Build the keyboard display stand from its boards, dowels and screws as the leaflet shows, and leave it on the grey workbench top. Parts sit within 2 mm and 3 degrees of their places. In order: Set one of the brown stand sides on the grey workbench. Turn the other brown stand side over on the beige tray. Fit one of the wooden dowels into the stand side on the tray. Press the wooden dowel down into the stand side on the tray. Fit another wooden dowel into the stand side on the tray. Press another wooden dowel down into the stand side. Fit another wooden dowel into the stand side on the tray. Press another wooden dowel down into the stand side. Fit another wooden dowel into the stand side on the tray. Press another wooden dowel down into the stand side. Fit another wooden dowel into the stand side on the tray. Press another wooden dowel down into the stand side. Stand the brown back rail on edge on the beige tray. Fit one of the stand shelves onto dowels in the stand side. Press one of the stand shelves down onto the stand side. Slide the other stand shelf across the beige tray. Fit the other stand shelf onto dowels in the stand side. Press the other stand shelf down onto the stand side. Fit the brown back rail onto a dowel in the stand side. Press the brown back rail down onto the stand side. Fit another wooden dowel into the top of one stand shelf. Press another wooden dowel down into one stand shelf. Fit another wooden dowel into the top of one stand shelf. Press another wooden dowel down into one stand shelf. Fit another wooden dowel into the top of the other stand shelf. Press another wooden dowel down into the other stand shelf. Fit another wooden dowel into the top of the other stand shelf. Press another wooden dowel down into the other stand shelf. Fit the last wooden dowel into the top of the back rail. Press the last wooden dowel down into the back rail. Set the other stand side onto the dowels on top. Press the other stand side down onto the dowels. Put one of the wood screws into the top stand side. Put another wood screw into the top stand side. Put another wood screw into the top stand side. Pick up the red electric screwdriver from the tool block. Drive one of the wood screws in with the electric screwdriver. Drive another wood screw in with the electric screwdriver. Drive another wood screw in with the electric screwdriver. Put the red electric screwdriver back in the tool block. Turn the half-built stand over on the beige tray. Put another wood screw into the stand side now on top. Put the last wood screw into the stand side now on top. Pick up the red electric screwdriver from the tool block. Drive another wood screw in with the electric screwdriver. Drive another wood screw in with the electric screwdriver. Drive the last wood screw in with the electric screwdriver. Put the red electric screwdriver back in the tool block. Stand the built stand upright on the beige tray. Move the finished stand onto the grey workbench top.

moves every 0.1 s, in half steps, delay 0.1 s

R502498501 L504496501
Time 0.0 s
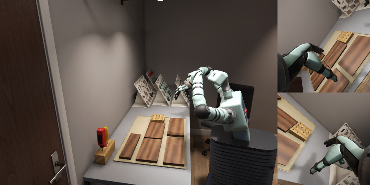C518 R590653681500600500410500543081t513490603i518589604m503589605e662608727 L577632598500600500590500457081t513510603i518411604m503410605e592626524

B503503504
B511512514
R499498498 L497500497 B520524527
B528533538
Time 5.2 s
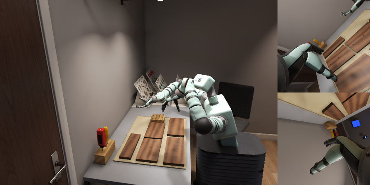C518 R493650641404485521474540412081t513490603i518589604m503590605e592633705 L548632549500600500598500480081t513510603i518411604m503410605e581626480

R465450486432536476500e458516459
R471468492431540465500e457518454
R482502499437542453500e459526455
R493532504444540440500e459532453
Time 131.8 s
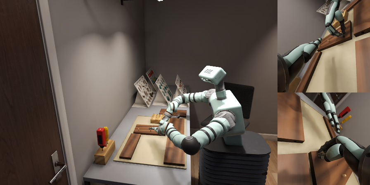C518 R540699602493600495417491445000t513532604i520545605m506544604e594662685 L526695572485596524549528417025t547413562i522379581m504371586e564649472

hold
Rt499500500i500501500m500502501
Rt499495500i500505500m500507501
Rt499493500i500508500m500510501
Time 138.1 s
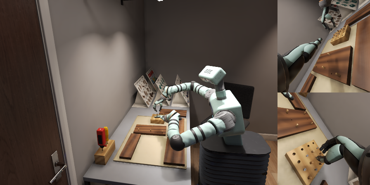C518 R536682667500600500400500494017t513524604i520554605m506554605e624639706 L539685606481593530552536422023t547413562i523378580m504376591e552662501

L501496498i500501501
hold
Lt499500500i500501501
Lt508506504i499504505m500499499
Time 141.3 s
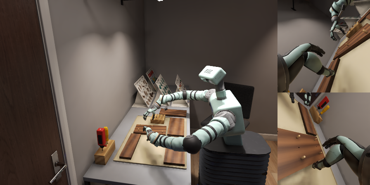C518 R513688632473596496415475454062t513502605i518575605m504578605e602656693 L505688567470574560521567428060t513497605i518424606m504424606e565646470

R461508434499476516500t500505500i500494500m500495500 L443506423493510504500t500496500i500503500m500505500
R459508434499476516500i500495500m500495500 L443506423487506502500t500496500i500503500m500505500
R459508434501476517500t500503500i500496500m500495500 L443504423482502503500i500503500
R460508436501478517500t500504500m500496500 L444504426480498505500t500492499i500505499m500503499
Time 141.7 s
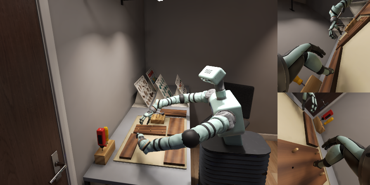C518 R502690615462592490430464438050t513507605i518569605m504571605e591662681 L491691546472578555514561422049t513491605i518430606m504431606e562638473

R460506436499478518500i500497500m500499500 L444504428477494506500t502474495i500517497m500509498
R460508436499476518500t500501500i500499500m500499500 L442506427474492509500t500495500i500504500m500502500
R463506441499478516500t500501500i500499500m500499500 L448504435474490509500t500506501i500496501m500498501
R479502465501488511500i500501500 L469500462482492505500i500491501
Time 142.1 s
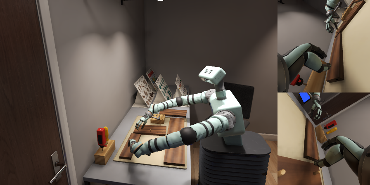C518 R494692602454587483446457428046t513510605i518567605m504569605e585664672 L479693531466584541514548414028t513478603i518439605m504436605e560637476

R495498490 L493498490
R504496501
hold
hold
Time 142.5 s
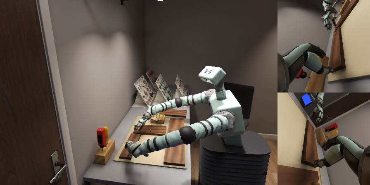C518 R492693599452586482449456426045t513510605i518568605m504568605e583664668 L476693528464586536516544411044t513489605i518432605m504432606e559636477

hold
L503496505
R505498504 L505496506
hold
hold
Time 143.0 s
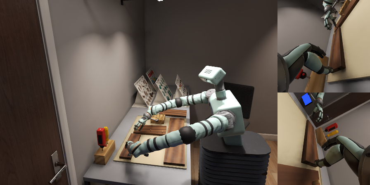C518 R492693599452586482449456426045t513510605i518568605m504568605e583664668 L476693528464586536516544412045t513489605i518432605m504432606e559636477

hold
R503510497 L503512505
R503524497 L505526510
R502526499 L506526508
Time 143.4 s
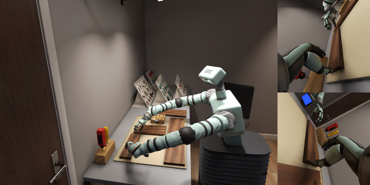C518 R492695599452586482449456426045t513510605i518568605m504568605e583665667 L476695529464586536516544411045t513489605i518432605m504432606e559637477

R504522499 L505520506
R504520499 L503518503500500500500
R504516499 L503514503
R503508497 L505508506
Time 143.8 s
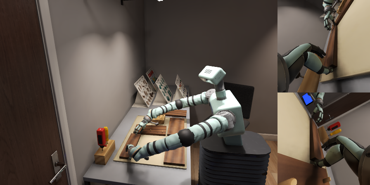C518 R491701598452586482449456426045t513511605i518568605m504568605e584668666 L477701530464586536516544412045t513489605i518432605m504432606e558642479

R502500492 L505500510
R502498492t500499500 L505496512
R502496492498500499500 L505496510
R502496492 L504496507
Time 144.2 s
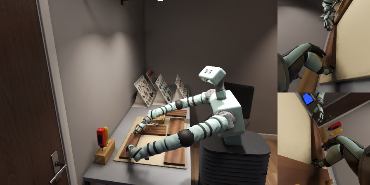C518 R491702597452586482449456426046t512509605i518568605m504568605e583669665 L477702531464586536516544412046t512491605i518432605m504432606e558642479

R503496497
Rt502504500
R504496499500500500500 Lt502497499
Rt503505500 Lt502496499
Rt503506500
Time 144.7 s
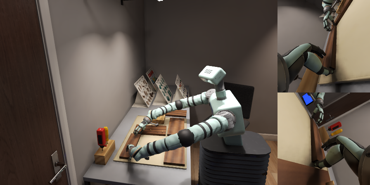C518 R491702596452586482449456426048t511508604i518568605m504568605e583669664 L477702532464586536516544411048t512492604i518432605m504432606e558642479

Lt502495500
R502490501t504506500 L501488502t503495500
R500482500t504507500 L501480502t503494500
R501476498 L501476502
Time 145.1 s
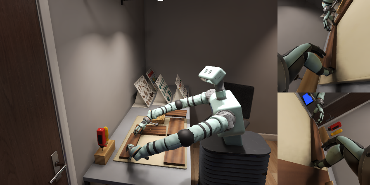C518 R491701597452586482449456426048t512508604i518568605m504568605e583668664 L477701532464586536516544412048t512492604i518432605m504432606e558641479

R505472497t503508499 L504472501
R510470495e495482503 L508470500t503493500
R517468492t503508499 L515468498
R524468490 L523468494t503492501
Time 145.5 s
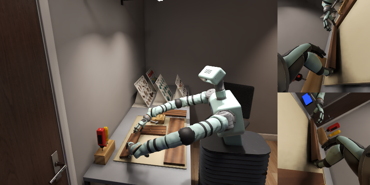C518 R492695596452586482449456426046t513509604i518568605m504568605e582665666 L478695531464586536516544411047t512492604i518432605m504432606e560637476

R527470485t503509500 L529472492
R527472485 L529474492t503492500
R527476487 L525474493t503491500
R518478489 L518478495
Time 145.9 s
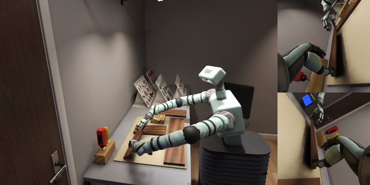C518 R496690594452586482449456426046t513509604i518568605m504568605e583664668 L482691528464586536516544411047t512492605i518432605m504432606e563633472

R509480492t503509500 L509482498t504491500
R497482497 L497484503t504490499
R485484500t503510500 L486484506
R483488501 L483488510
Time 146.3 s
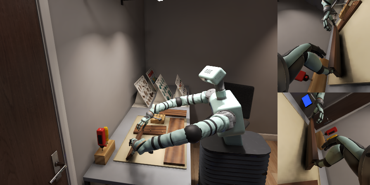C518 R496688593452586482449456426046t513509605i518568605m504568605e583663668 L482688527464586536516544411046t512490605i518432605m504432606e565631471

R485492502 L485492510t504491499
R485494502 L487494511
R485496502t504510499 L487496511
R485496502 L485498510
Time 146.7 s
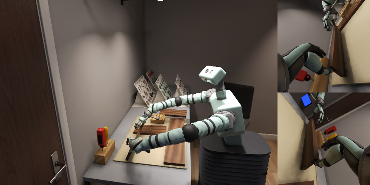C518 R492687594453586482449457426046t512510605i518568605m504568605e581661666 L478687528464586536516543411045t512490604i518432605m504432606e562632474

R485498500t504510499 L487498509
Rt504510499 L493498508t505492499e486504519
hold
hold
